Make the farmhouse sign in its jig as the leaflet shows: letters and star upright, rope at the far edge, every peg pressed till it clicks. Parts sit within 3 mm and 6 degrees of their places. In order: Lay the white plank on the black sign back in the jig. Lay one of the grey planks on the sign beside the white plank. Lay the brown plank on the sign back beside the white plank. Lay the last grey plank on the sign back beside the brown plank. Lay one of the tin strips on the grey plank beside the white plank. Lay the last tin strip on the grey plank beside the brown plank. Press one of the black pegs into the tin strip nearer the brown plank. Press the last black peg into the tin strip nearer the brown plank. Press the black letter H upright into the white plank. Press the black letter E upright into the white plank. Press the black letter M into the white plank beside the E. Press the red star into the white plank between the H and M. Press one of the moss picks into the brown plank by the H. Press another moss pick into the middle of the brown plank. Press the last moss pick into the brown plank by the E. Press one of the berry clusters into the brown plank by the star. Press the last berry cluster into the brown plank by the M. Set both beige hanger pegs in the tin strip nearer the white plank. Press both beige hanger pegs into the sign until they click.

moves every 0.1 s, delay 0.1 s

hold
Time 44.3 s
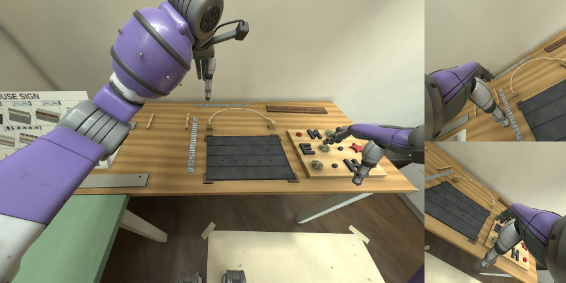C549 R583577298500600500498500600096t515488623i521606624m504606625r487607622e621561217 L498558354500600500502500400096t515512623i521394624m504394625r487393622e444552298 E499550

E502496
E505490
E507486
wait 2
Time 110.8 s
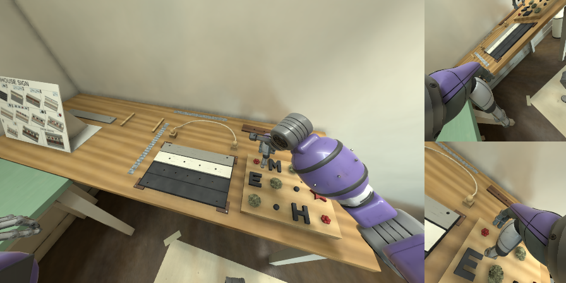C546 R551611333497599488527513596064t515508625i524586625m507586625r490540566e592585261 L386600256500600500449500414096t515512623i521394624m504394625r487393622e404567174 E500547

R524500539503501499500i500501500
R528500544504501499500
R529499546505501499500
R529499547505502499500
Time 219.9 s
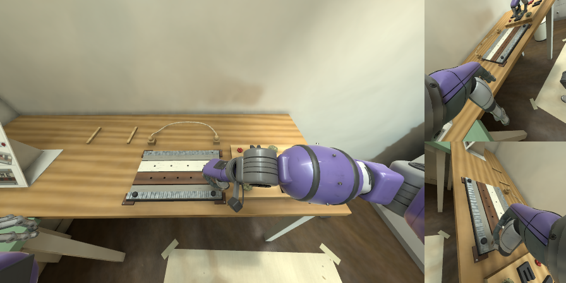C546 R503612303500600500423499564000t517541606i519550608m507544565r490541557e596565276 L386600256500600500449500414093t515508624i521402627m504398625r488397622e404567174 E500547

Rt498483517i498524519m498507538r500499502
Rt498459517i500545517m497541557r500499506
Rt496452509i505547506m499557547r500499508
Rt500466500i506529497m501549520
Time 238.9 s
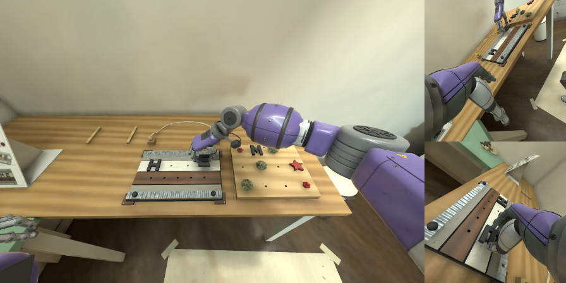C546 R492617333500600500400500499034t515522624i523571625m506571625r490544556e574557293 L386599256500600500449500414093t515508624i521402627m504398625r488397622e404567174 E500547

R499510500499499500500
R500509500t501528492
R500508500
R500507500
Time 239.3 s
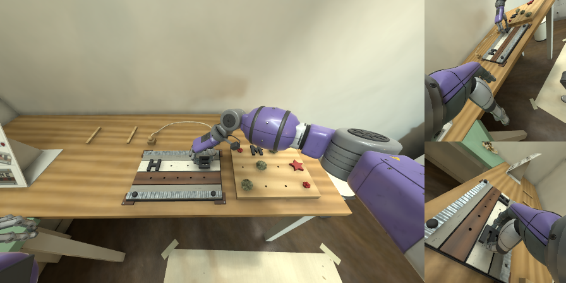C546 R492621333500600499400500498034t515522624i523571625m506571625r490544556e573559293 L386599256500600500449500414093t515508624i521402627m504398625r488397622e404567174 E500547

R499507500
R500508500
R500508500
R500507500
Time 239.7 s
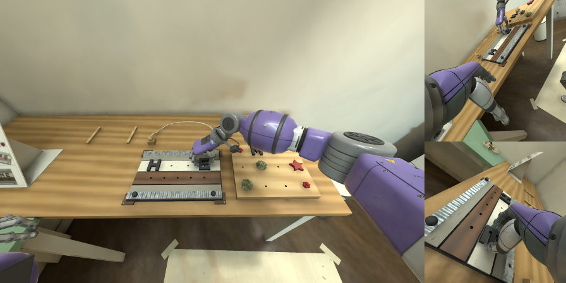C546 R492624333500600499400500498034t514522624i523571625m506571625r490544556e572561292 L386599256500600500449500414093t515508624i521402627m504398625r488397622e404567174 E500547

R501506500
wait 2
R501502500
R501501500t502522495i499490498m500489497
R501500500t501508499i500496500m500496499
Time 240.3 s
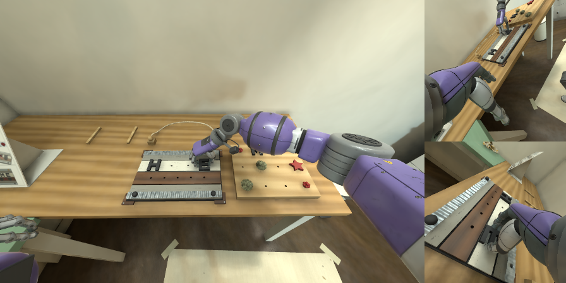C546 R492624333500600499400500498034t514521624i523570625m506571625r490544556e572561292 L386599256500600500449500414093t515508624i521402627m504398625r488397622e404567174 E500547

Rt500499500i500501500m500501500
R501501500t500499500i500501500
Rt500498500i500502500m500501500
Rt500498500i500502500m500502500
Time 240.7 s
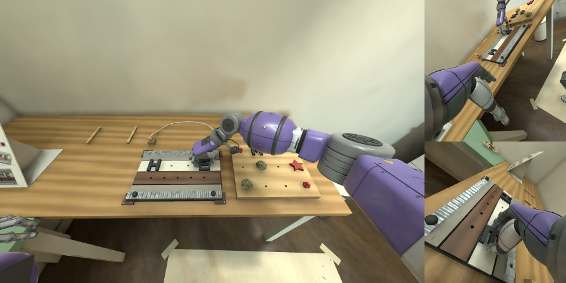C546 R492624333500600499400500498039t514519624i524573625m506573625r490544556e572561292 L386599256500600500449500414093t515508624i521402627m504398625r488397622e404567174 E500547

Rt500494500i500505500m500505500r500499502
Rt500496500i500505500m500506500r500499505
Ri500503500m500506500r500499505
Rt501500500m500504500r500499505
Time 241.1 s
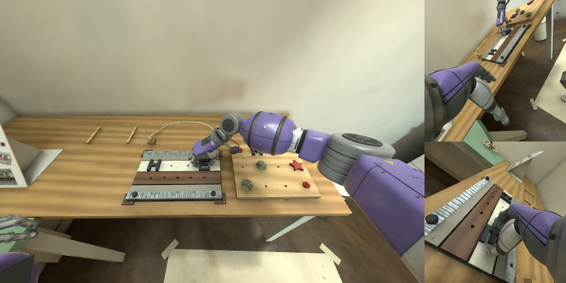C546 R492624333500600499400500498049t514515624i524578625m506579625r490542560e572561292 L386599256500600500449500414093t515508624i521402627m504398625r488397622e404567174 E500547

R500498500t501498500i500502500m500505500r500499505
R500491500t501496500i500505500m500507500r500498504
R501482501t500496500m500503500r500499503e505488503
R504475501m500499500e508485503
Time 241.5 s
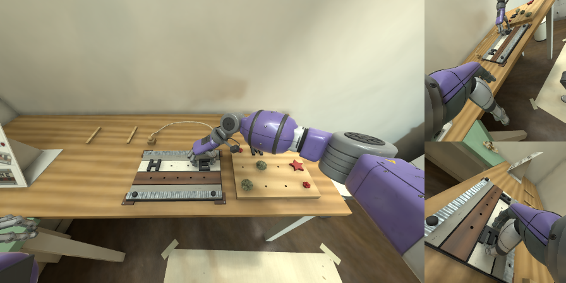C546 R492621333500600499400500498057t515512624i524582625m506585625r490540565e573559293 L386599256500600500449500414093t515508624i521402627m504398625r488397622e404567174 E500547

R509473503e511485501
R522479507e516489497
R536487512e521492493
R545495514500501500500e523496490
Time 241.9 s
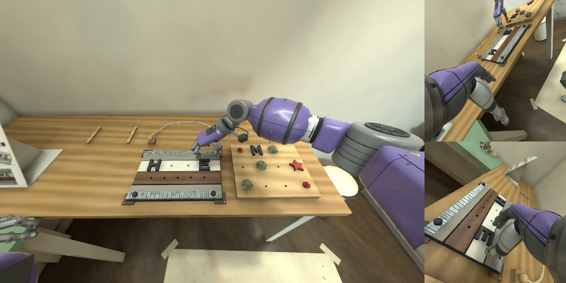C546 R502612336500600499400500498057t515511624i524583625m506583625r490541566e580554292 L386600256500600500449500414093t515508624i521402627m504398625r488397622e404567174 E500547

R547499515e522498490
R548501515e519499490
R550501515e517498491
R548500515e513497492
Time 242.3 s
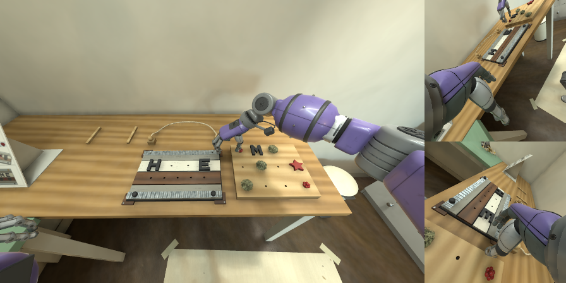C546 R522611343500600500400500499057t515511624i524583625m506583625r490541566e589553288 L386600256500600500449500414093t515508624i521402627m504398625r488397622e404567174 E500547

R549501516e510498494
R548500516e508497496
R545500514e505497497
R539500512
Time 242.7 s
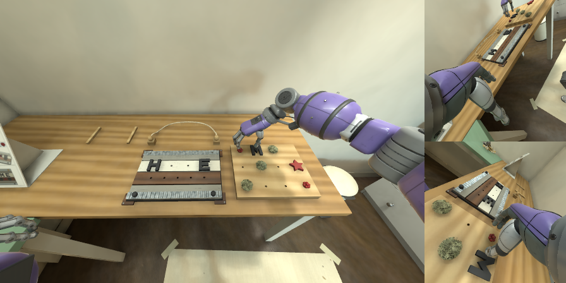C546 R542611349500600500400500499057t515511624i524583625m506583625r490541566e592552286 L386599256500600500449500414093t515508624i521402627m504398625r488397622e404567174 E500547

R532502510500501499500
R518503506
R506500502
hold
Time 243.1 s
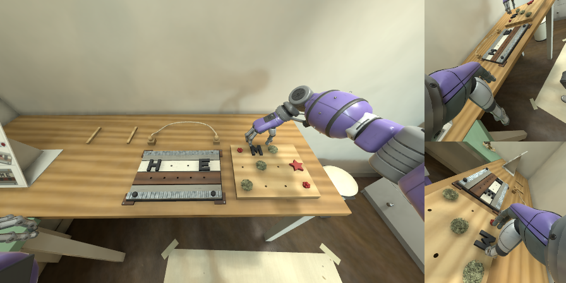C546 R551612352500600500400500500057t515511624i524583625m506583625r490541566e592552286 L386600256500600500449500414093t515508624i521402627m504398625r488397622e404567174 E500547

hold
R499511500
R499520501501500500500
R499521500
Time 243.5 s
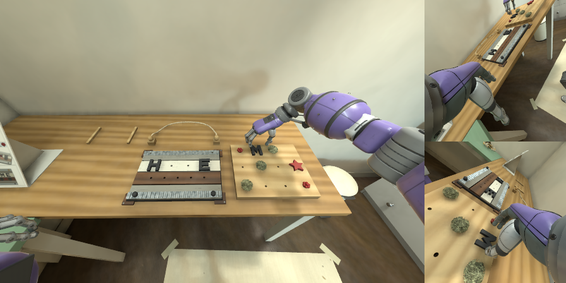C546 R551616352500600500400500500057t515511624i524583625m506583625r490541566e591554286 L386600256500600500449500414093t515508624i521402627m504398625r488397622e404567174 E500547

R499516500
R500513500
R500511500
R500506500
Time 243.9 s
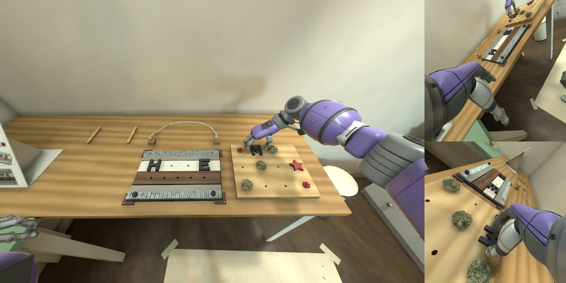C546 R551622352500600500400500500057t515511624i524583625m506583625r490541566e589557286 L386600256500600500449500414093t515508624i521402627m504398625r488397622e404567174 E500547

hold
R500500500
Rt500503500i500497500m500497500
Rt500505500i500495500m500495500
Rt500505500i500495500m500495500
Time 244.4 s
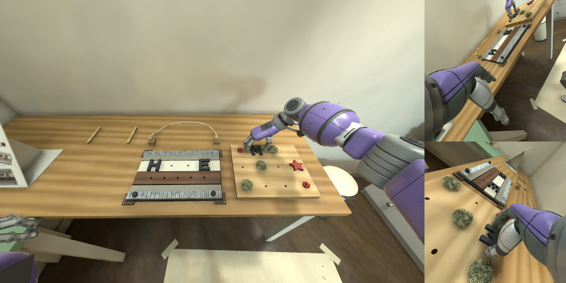C546 R551623352500600500400500500052t515513624i524580625m506580625r490541566e589557286 L386600256500600500449500414093t515508624i521402627m504398625r488397622e404567174 E500547

Rt500504500i500495500m500495500
Rt500504500i500495500m500495500
Rt500504500i500495500m500495500
Rt500499500i500495500m500499500
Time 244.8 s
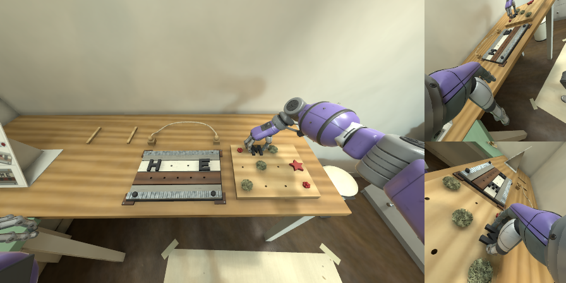C546 R551623352500600500400500500044t515516625i524574626m506575626r490541566e589557286 L386600256500600500449500414093t515508624i521402627m504398625r488397622e404567174 E500547

Rt501510499m500496499r500500499
Rt502522495i499492498m500491497r500500497
Rt502531492i499487497m500487496
Rt502528493r500500497
Rt502529492i498484496m499485495r500500497
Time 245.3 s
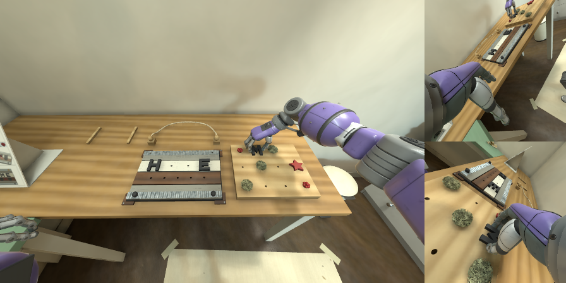C546 R551623352500600500400500500041t515519624i524574625m507574625r490541563e589557286 L386600256500600500449500414093t515508624i521402627m504398625r488397622e404567174 E500547

hold
R500499500r500500497
R500494500
R500488500i499485497r500501497
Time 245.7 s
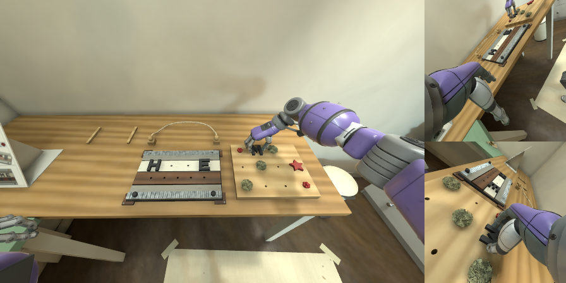C546 R551622352500600500400500500040t515519624i523574625m506574625r490541559e589557286 L386600256500600500449500414093t515508624i521402627m504398625r488397622e404567174 E500547

R499485500
R498483500
R492481498r500501499e506489500
R483480496e505489501
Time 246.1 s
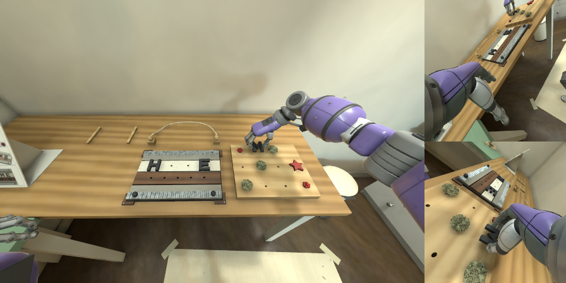C546 R549615351500600501400500500040t515519624i524574625m506574625r490542557e592554285 L386600256500600500449500414093t515508624i521402627m504398625r488397622e404567174 E500547

R470487492e502494501
R459494489
R451498488500499501500
R449499488
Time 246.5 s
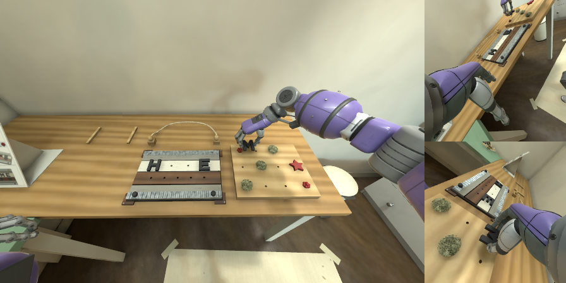C546 R533611347500600501400500499040t515519624i524574625m506574625r490542556e590553287 L386600256500600500449500414093t515508624i521402627m504398625r488397622e404567174 E500547

R448500487e485501509
R448500487
R447500487
R448501487
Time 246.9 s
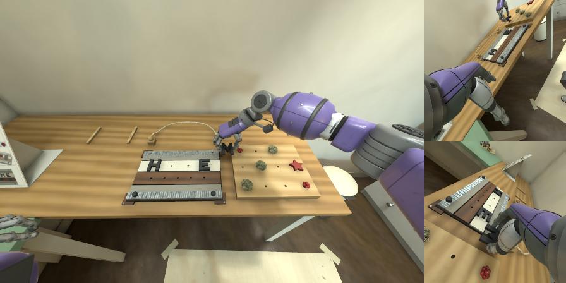C546 R511611342500600501400500499040t515519624i524574625m506574625r490542556e583554291 L386600256500600500449500414093t515508624i521402627m504398625r488397622e404567174 E500547

R448500486e475500512
R450500487
R451499488
R455500489
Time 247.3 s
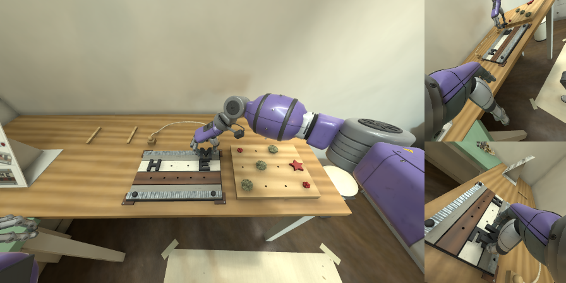C546 R490611337500600500400500499040t515519624i524574625m506574625r490542556e571554295 L386600256500600500449500414093t515508624i521402627m504398625r488397622e404567174 E500547

R462503490
R470506492
R481508495
R489509498500500500500e491501501
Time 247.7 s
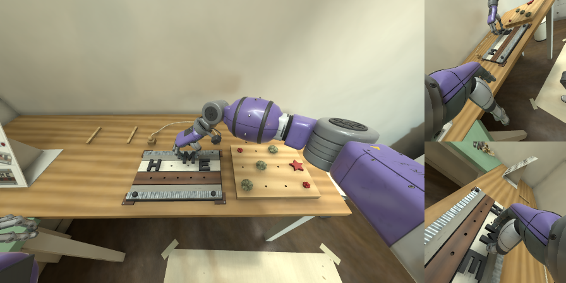C546 R476613333500600500400500499040t515519624i524574625m506574625r490542556e562556297 L386600256500600500449500414093t515508624i521402627m504398625r488397622e404567174 E500547

R497508500
R499504500
R500503500
R500503500
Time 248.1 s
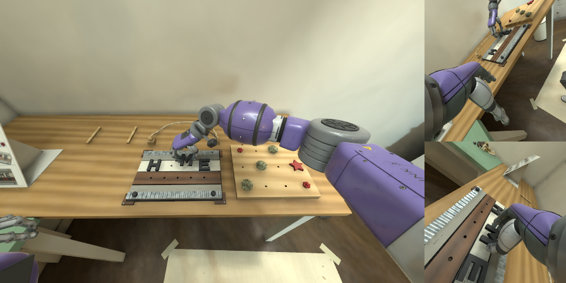C546 R475615333500600500400500499040t515519624i524574625m506574625r490542556e561556297 L386599256500600500449500414093t515508624i521402627m504398625r488397622e404567174 E500547

R500503500
R500503500
hold
hold
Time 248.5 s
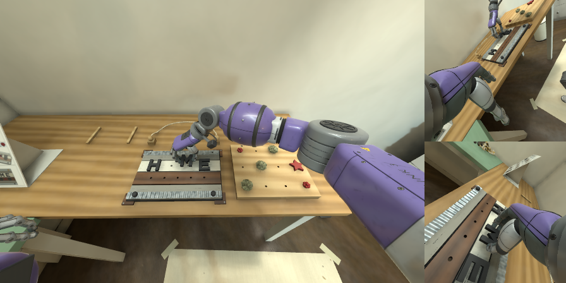C546 R475617333500600500400500499040t515519624i524574625m506574625r490542556e560557297 L386599256500600500449500414093t515508624i521402627m504398625r488397622e404567174 E500547

hold
R501505500
R501509500500501500500
R501510500
R500508500
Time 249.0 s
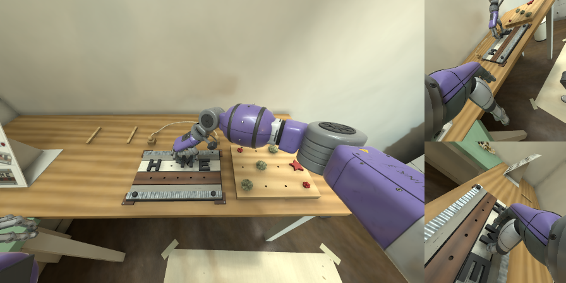C546 R475619333500600500400500500040t515519624i524574625m506574625r490542556e560558296 L386599256500600500449500414093t515508624i521402627m504398625r488397622e404567174 E500547

R500508500
R500508500
R500508500
R500508500
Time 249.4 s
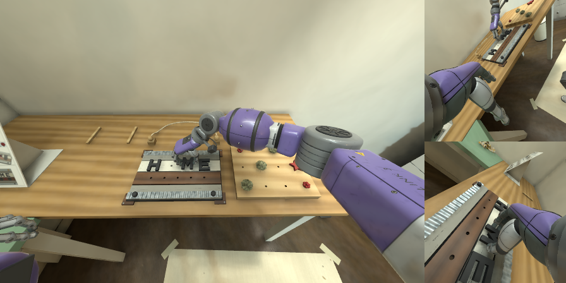C546 R475622333500600500400500500040t515519624i524574625m506574625r490542556e560560296 L386599256500600500449500414093t515508624i521402627m504398625r488397622e404567174 E500547

R500508500
R500507500
R501506500500500499500
hold
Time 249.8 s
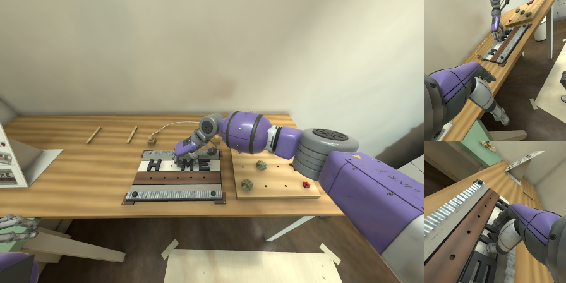C546 R475624333500600500400500500040t515519624i524574625m506574625r490542556e559561296 L386600256500600500449500414093t515508624i521402627m504398625r488397622e404567174 E500547

hold
R501503500
R501501500t501522495i499488498m500489498r500501499
R501501500t500508499i500496499m500496499r500501500
Rt500499500i500501500m500501500r500499500
Rt500499500i500501500r500499501
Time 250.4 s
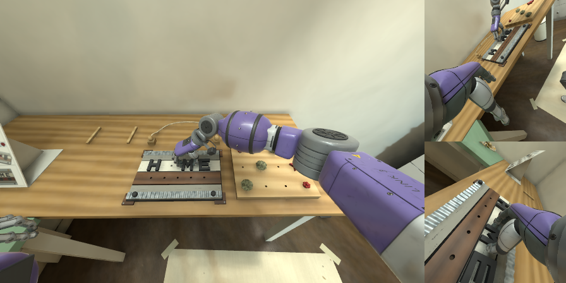C546 R475624333500600500400500500043t515518624i524575625m506575625r490543556e559561296 L386599256500600500449500414093t515508624i521402627m504398625r488397622e404567174 E500547

Rt500498500i500502500m500501500
Rt500498500i500502500m500502500
Rt500495500i500505500m500505500r500500501
Rt500496500i500505500m500505500r500499505
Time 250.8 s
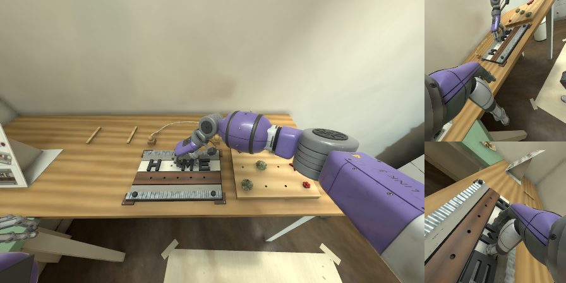C546 R475624333501600500400501500049t515515624i524578625m506578625r490542557e559561296 L386599256500600500449500414093t515508624i521402627m504398625r488397622e404567174 E500547

Rt500498500i500505500m500504500r500499505
Rm500503500r500499506
R500498500r500499504
R500491500i499501500r500499503
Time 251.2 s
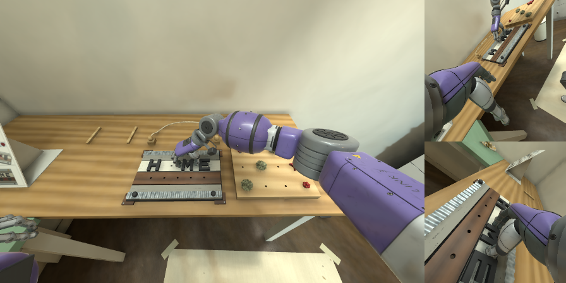C546 R476624333501600500400501500055t515513624i524582625m506583625r490541564e559561296 L386599256500600500449500414093t515508624i521402627m504398625r488397622e404567174 E500547

R500481500i500499500m500499500r500500502
R500472500t500501500i500498500m500498500r500500501e505483505
R500469500e506481505
R500479500
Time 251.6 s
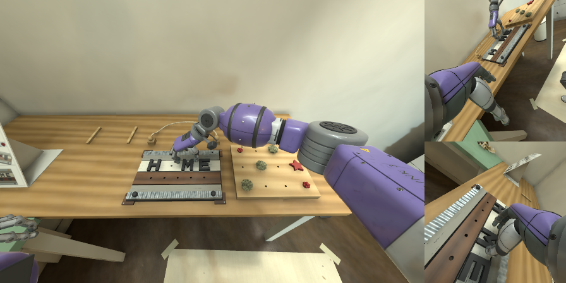C546 R476614333501600501400501500053t515513624i524581625m506581625r490540566e561555297 L386600257500600500449500414093t515508624i521402627m504398625r488397622e404567174 E500547

Rm500499500
hold
hold
Rt500499500i500501500m500499500
Rt500494501i498507501m499490497
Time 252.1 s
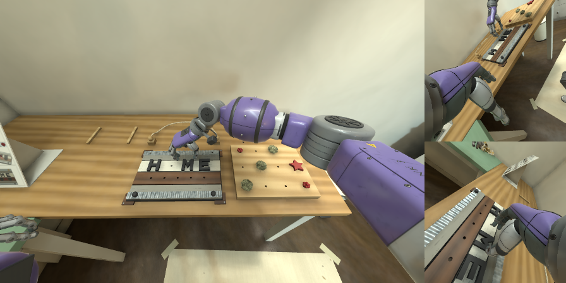C546 R476612333501600500400501500052t515513624i524581625m506580625r490540566e562554298 L386600256500600500449500414093t515508624i521402627m504398625r488397622e404567174 E500547

Rt500485501i495516501m499471479
Rt500479499i494521499m500466460
Rt500482498i494516497m500479461
Rt500489498i498508498m500493477
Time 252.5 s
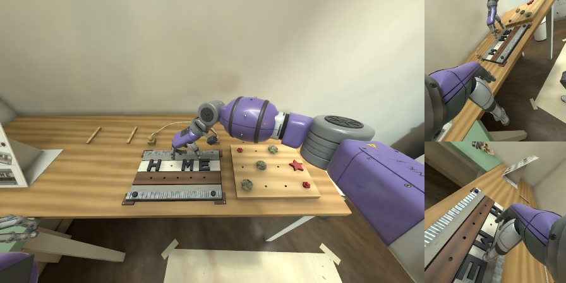C546 R476612333501600500400501500067t515492624i517603625m505545587r490540566e561554298 L386600256500600500449500414093t515508624i521402627m504398625r488397622e404567174 E500547

Ri498502499m501497491
Ri499502499m501499493
hold
R502500500t500502501i499493502
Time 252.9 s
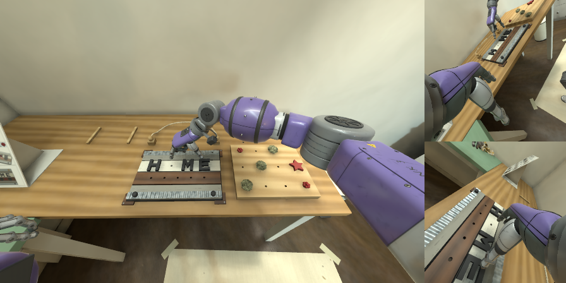C546 R476612333501600500400501500072t515488623i516605624m506544575r490540566e562554298 L386600256500600500449500414093t515508624i521402627m504398625r488397622e404567174 E500547

R513499500t500508501i499487501
R527498499t500511501i500484501
R540498499t500513501i500489500
R547500498i500489500
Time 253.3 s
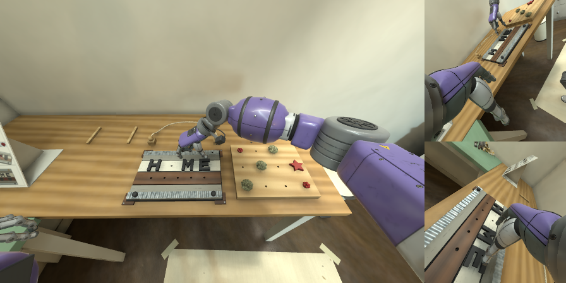C546 R486612333501600501400501500052t515499626i515588625m507544574r490540566e571554295 L386600256500600500449500414093t515508624i521402627m504398625r488397622e404567174 E500547

R551501498i500488500e541497486
R551500498t500503498i500490500e539496484
R551499499t500508499i500495500e536497482
R552500499t500510500i500498500e534497480
